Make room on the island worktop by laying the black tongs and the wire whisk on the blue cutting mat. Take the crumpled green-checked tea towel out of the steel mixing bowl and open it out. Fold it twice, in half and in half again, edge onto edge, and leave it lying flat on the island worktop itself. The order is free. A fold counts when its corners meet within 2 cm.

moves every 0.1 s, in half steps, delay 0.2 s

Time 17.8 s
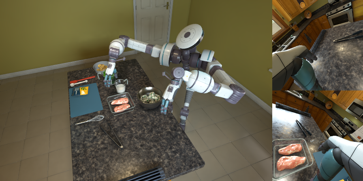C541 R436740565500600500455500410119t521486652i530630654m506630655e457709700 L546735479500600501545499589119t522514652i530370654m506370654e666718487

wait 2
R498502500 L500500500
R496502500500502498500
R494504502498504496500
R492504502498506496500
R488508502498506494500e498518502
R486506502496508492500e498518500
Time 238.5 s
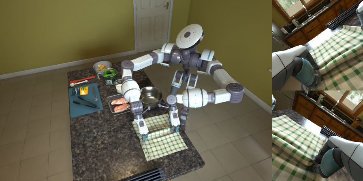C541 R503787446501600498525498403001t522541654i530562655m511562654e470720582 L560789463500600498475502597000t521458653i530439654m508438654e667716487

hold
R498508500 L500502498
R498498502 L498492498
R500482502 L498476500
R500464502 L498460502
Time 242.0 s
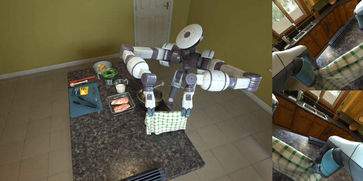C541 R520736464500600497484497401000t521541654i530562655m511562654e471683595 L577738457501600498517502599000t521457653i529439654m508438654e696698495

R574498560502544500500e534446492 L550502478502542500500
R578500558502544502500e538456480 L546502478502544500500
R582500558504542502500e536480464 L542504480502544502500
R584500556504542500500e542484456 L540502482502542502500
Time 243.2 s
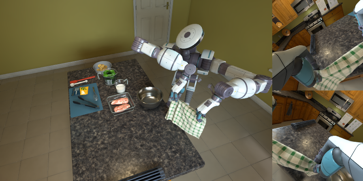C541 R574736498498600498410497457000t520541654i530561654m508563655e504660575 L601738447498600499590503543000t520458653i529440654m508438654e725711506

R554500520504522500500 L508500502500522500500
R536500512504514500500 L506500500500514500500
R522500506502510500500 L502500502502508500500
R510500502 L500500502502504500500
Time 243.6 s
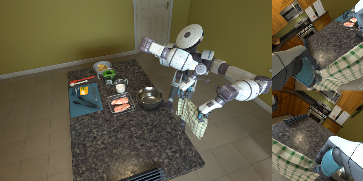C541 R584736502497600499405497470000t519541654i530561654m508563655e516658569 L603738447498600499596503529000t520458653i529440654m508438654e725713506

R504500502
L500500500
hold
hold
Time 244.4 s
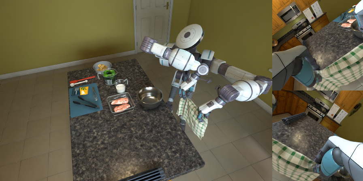C541 R585736502498600499404497471000t519541654i530561654m508563655e517658568 L603738447498600500596502528000t520458653i529440654m508438654e725713506

hold
hold
hold
hold
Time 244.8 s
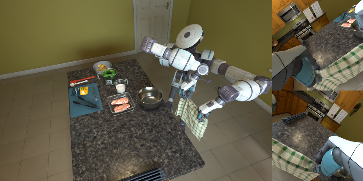C541 R585736502498600499404497471000t519541654i530561654m508563655e517658568 L603738447498600500596502528000t520458653i529440654m508438654e725713506

hold
hold
hold
hold
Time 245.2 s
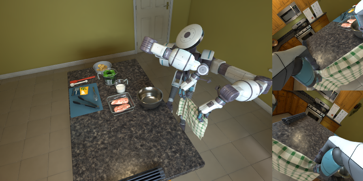C541 R585736502498600499404497471000t519541654i530561654m508563655e517658568 L603738447498600500596502528000t520458653i529440654m508438654e725713506

hold
hold
hold
hold
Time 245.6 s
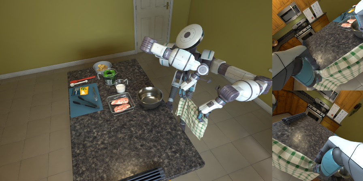C541 R585736502498600499404497471000t519541654i530561654m508563655e517658568 L603738447498600500596502528000t520458653i529440654m508438654e725713506

hold
hold
hold
hold
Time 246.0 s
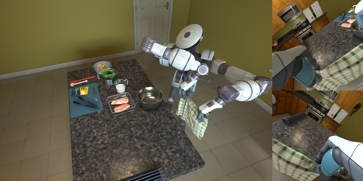C541 R585736502498600499404497471000t519541654i530561654m508563655e517658568 L603738447498600500596502528000t520458653i529440654m508438654e725713506

hold
hold
R500520500 L502518500
R502542500 L502540500
R502566500 L502566498e510518504
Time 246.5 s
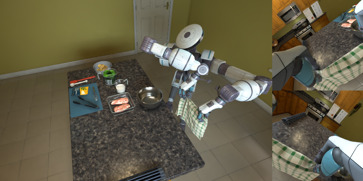C541 R585738502498600499404497471000t519541654i530561654m508563655e517659567 L603739447498600500596502528000t520458653i529440654m508438654e725714506

R502580500500500498500 L500580498e512516508
R502588502 L502590500
R502588502e504540472 L502590500
R498588500e502540474 L500590500498500498500
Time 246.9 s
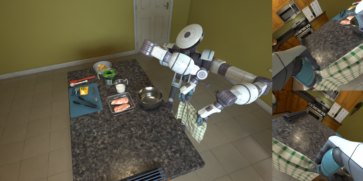C541 R585751502498600499404498471000t519541654i530561654m508563655e517666562 L603753447498600500596502528000t520458653i529440654m508438654e728718507

R492588498e498542476 L492588498
R474574492500500498500e482538488 L476574492500500498500
R456554486502500496500e468532500 L458556486502500498500
R442532482502500494500e452524514 L442534482502500496500
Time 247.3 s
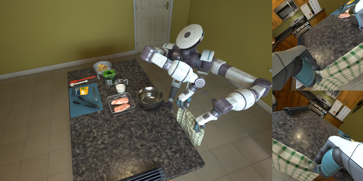C541 R584770502498600500404498471000t519541654i530561654m508563655e516675557 L602771447499600499596501528000t520458653i529440654m508438654e727723506

R434518480502500494500e446518522 L434516480500500494500
R434508478500502492500e444512528 L434508478500500494500
R434506478500502494500 L434504478500500494500
R434506478500500494500 L434506478500500494500
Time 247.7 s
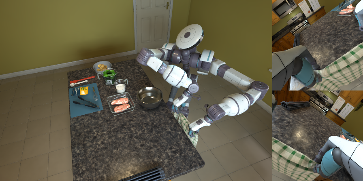C541 R570776497503600501404503472000t519541654i530561654m508563655e506679561 L589778443503600501596497528000t520458653i529440654m508438654e714724499

R434506478502500494500 L434506478500500494500
R432506478502500494500 L432506478500500494500
R432506478502500494500e456512530 L432504478502500492500
R430506478502500492500e454512534 L432506476502500490500
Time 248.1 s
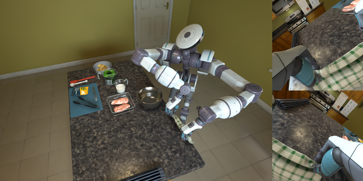C541 R558777493507600502404507472000t519541654i530561654m508563655e496682567 L577779439507600502596493528000t520458653i529440654m508438654e698723492

R428506476502500490500e454516534 L430504476502500490500
R426506476502500488500e454520534 L428506476502500490500
R428506476502500488500e458520532 L426504476502500488500
R430506476502500488500 L426504476502498488500
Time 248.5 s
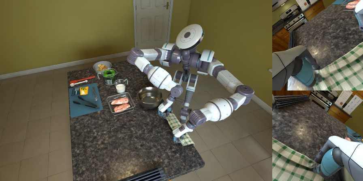C541 R542779488514599505405515472000t520541654i530561654m508563655e486686574 L561781433514599505595485528000t520458653i529440654m508438654e679722488

R430504476502500488500 L428504476500500488500e394486496
R430506476502500488500 L430506476500500488500
R430508478502500490500 L432506478502500490500
R436510480502500492500 L438508480502500492500
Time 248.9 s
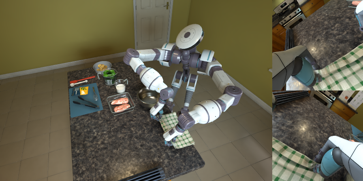C541 R528780483523597507407524472000t520541654i530561654m508563655e479690580 L546782428523597507593476527000t520458653i529440654m508438654e656720487

R444508480500500494500 L444508480500500494500
R450510482500502496500e488512510 L448508482498500494500
R452508484500502496500e490508510 L450510484498500496500
R456508486 L454510486500500496500
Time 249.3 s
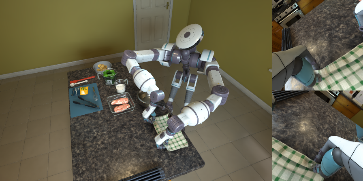C541 R517781480528596509408529473000t520541654i530561654m508563655e475695583 L536783425527596509592471527000t520458653i529440654m508438654e635722489

R462508488500500498500 L462508486
R478506492 L476504492498500498500
hold
R502498500
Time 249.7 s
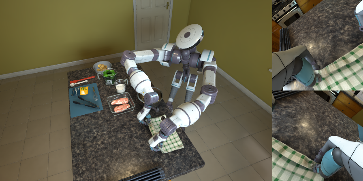C541 R508783477530595509409532473000t520541654i530561654m508563655e473697583 L526785422530595509591469527000t520458653i529440654m508438654e621723493

hold
hold
R498502500
L500502498
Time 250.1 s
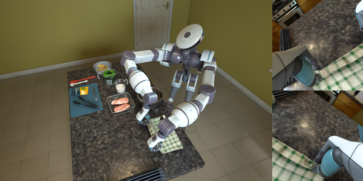C541 R508783477530595509409531473000t520541654i530561654m508563655e473697584 L526785422530595508591469527000t520458653i529440654m508438654e621723493

hold
hold
hold
R500500500
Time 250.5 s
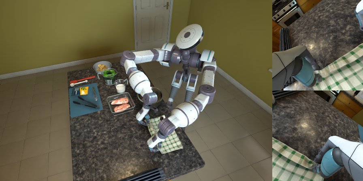C541 R508783477530595509409531473000t520541654i530561654m508563655e473697584 L527785422530595509591469527000t520458653i529440654m508438654e621723493

hold
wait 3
Rt506537485i498479490m499489494 Lt505465486i499520490m499509494
Rt504519493i499497497m498503498 Lt503484494i500499499m498496498
Rt502497499i500517501m498513499 Lt502505499i500483501m499486500
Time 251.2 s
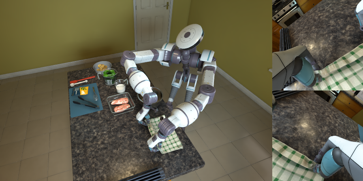C541 R508783477530595509409531473001t520541654i530561654m508563655e473697584 L526785422530595508591469527000t520457653i530439654m507437654e621723493

Rt502488500i499524501m498520501 Lt501514500i500477501m499480500
Rt501483501i500523500m499520500 Lt501519502i500477500m500480501
Rt500489500i500513499m499512500 Lt500511501i500488499m500489500
Rt500497500i500503499m500504500 Lt500503500i500497499m500496500
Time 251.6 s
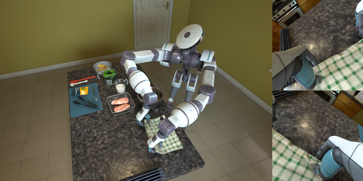C541 R508783477530595509409531473030t522533653i530583655m506583655e473697584 L526785422530595508591469527030t521468653i530417655m506417654e621723493

Ri500499500
R494500498498500504500 L494502498498500504500
R482502492496498514500 L484502494496500514500
R474504490494496522500 L474506490494498524500
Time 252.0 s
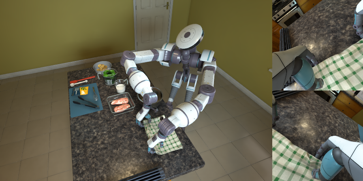C541 R507783477529595508409530473037t522529653i530587655m506587655e473697584 L526785421529595508591470528037t521471653i530414654m506413654e621723493

R472506488492496526500 L470506488492498528500
R468506488492498526500 L466506488492498526500e524514492
R464504486492498520500 L462504488494498520500
R458502486494498516500 L458504486496498516500
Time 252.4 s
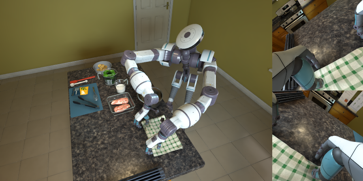C541 R500784474510599504405511470037t522529653i530586655m506587655e475695582 L518787419511599503595489530037t521471653i530414654m506413654e626727491

R456504488496498514500 L458504488496498514500
R460498486496500512500e504494498 L460496486496498512500
R466488488496500512500e504490500 L466486486496498512500
R476466492496498510500e504480504 L476468492496500510500
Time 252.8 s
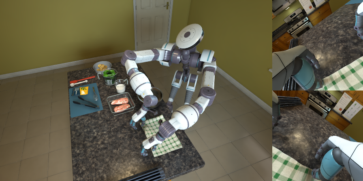C541 R491784471501600501405501469037t522529653i530586655m506587655e476694582 L509786416501600501595498531037t521471653i530414654m506413654e621729493

R490446498496498508500e506470506 L490444498496500508500
R502428502496500508500e508460510 L506426500496500508500
R514424506498500508500e508460512 L518422502496500508500
R526426512e508460512 L532428500
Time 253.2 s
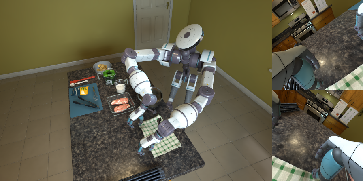C541 R488775470496600498405496468037t522529653i530586655m506587655e477689583 L507777415496600499595504531037t521471653i530414654m506413654e622726493

R540436522500500502500e508460514 L548436496
R542448526 L554448494
R538464522 L546466498
R524476512 L528478498
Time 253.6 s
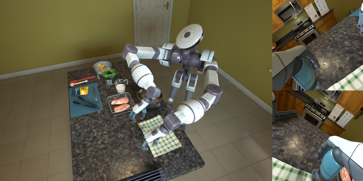C541 R496760475493600497406493468037t522529653i530586655m506587655e478681586 L517762414494600497595507531037t521471653i530414654m506413654e633720490

R510492504 L510492498
hold
hold
hold
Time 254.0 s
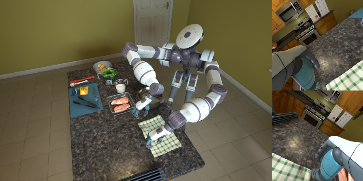C541 R499758476493600497406493468037t522529653i530586655m506587655e478679587 L519760414494600498595507531037t521471653i530414654m506413654e637719489

R506516498502500498500 L502500500
R514534492
R520558486502500496500e510524472
R524572482502500494500e510532468
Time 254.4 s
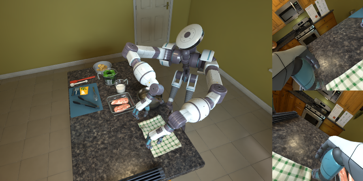C541 R500761475494600498405494468037t522529653i530586655m506587655e479681585 L519760414494600498595507531037t521471653i530414654m506413654e637719489

R524574482502502492500e508536470
R520566484502502492500e506536474
R512552490e506526480
R504540494 L500498502
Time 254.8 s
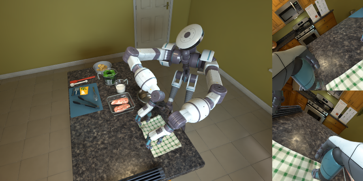C541 R505776472499600500405500469037t522529653i530586655m506587655e481688578 L519760414494600498595506531037t521471653i530414654m506413654e637719489

R498532496
R496530498
R494528498
R494526498
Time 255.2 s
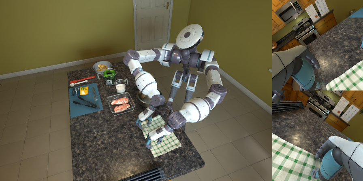C541 R505784470500600500405500469037t522529653i530586655m506587655e481692576 L519760414494600498595506531037t521471653i530414654m506413654e637719489

R496518498
R498506500
hold
hold
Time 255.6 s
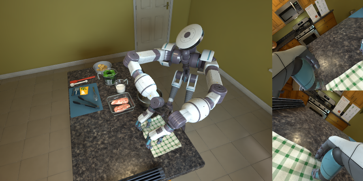C541 R504787470500600500405500469036t522529653i530586655m506586654e481694576 L519760414494600498595506531037t521471653i530414654m506413654e637719489

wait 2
R500486500t500501500 L516496498t500504500i500496500m500496500
R500466500m499501501e502480508 L532492498t500507500i500492500m500493500e536492496
R502446500e502468512 L554486496t500510500i500490500m500490500e558490492
R508436504t500498500i500502500m500502500e502466514 L566484498t500511500i500489500m500489500e568492492
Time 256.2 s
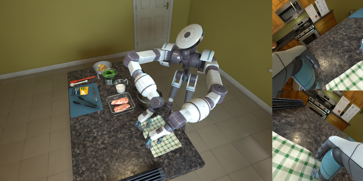C541 R504785470500600500405500469036t522530653i530586655m506586655e481692576 L521760414494600498595506531041t521473653i530412654m506411654e641718488

R518430512t500494500i500505500m500505499e502464516 L576484498t500512500i500489500m500489500e576496494
R530428520t500491500i500508500m500508499e504458518 L576484500t500512500i500489500m500489500e576496496
R540424528t500490500i500510500m500510500e506454518 L578486500t500511500i500489500m500489500e576498496
R552422538t500489500i500511500m500511500e508452520 L580490500t500509500i500491500m500491500e574500500
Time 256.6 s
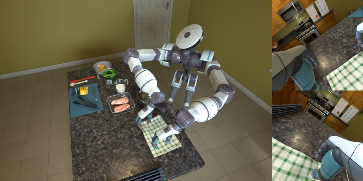C541 R506772472500600500405500469043t522526653i530590655m505590654e481685580 L535757413494600497595507531068t521486653i530397654m506397654e656717487

R560422542t500489500i500511500m500511500e510452520 L580494502e574500502
R566430546502498500500t500488500i500511500m500511500e514454516 L580498504
R572442552500496502500t500489500i500511500m500511500e516456514 L580502504502500498500
R576452556500494506500t500491500i500508500e518456512 L580502502
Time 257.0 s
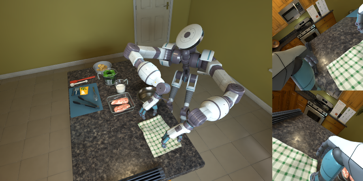C541 R519754481500600499405500468074t521511653i530605655m505605654e483675584 L554755414494600497595507531089t521497653i530387654m506387654e672717487

R582466560498492508500t500495500e522460506 L580504504502500498500
R586474560498490508500e526462502 L582502504
R586480562498490508500e530464498 L582504504502500498500
R586480564498492508500e534464496 L580504504
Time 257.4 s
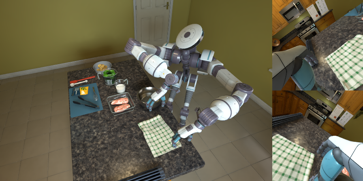C541 R533747492495600497407495464090t521503653i530613655m505613654e487666586 L569755414495600498595506532090t521497653i530387654m506387654e687718489

R586482564498492508500e540464492 L578504504502500498500
R586484562500492508500e542464488 L578504504
R580484558500492508500e544464488 L576502504
R572486554500492506500e542470488 L570504504502500498500
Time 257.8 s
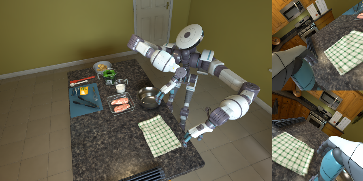C541 R551743505489599494410488458090t521502653i530613655m505613654e495658585 L585756415496600498595505532090t521497653i530387654m506387654e701719493

R556490542500494504500e534478490 L556504504
R536492526500496502500 L536502502
R518498512 L518502500
hold
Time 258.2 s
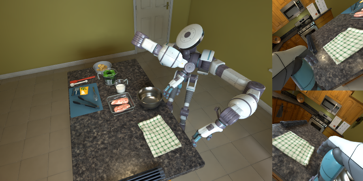C541 R564740515485599492413483454090t521502653i530613655m505613654e502653583 L599756416496600498595504532090t521497653i530387654m506387654e710720497

hold
L500500500
hold
hold
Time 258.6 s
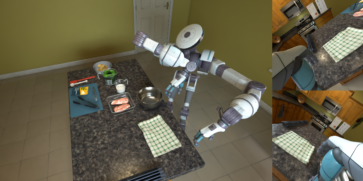C541 R566740515485599492413483454090t521502653i530613655m505613654e502653583 L600757416497600499595504532090t521497653i530387654m506387654e710720497

L500500500
L500500500
hold
hold
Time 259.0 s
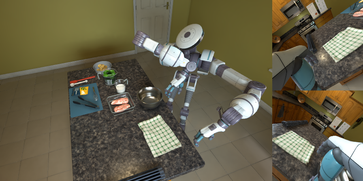C541 R566739515485599492413483454090t521502653i530613655m505613654e502653583 L600757416497600499595504532090t521497653i530387654m506387654e710720497

hold
hold
hold
hold
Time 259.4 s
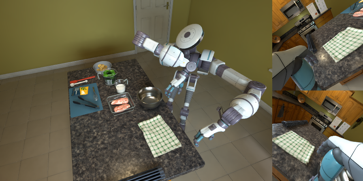C541 R566739515485599492413483454090t521502653i530613655m505613654e502653583 L600757416497600499595504532090t521497653i530387654m506387654e710720497

hold
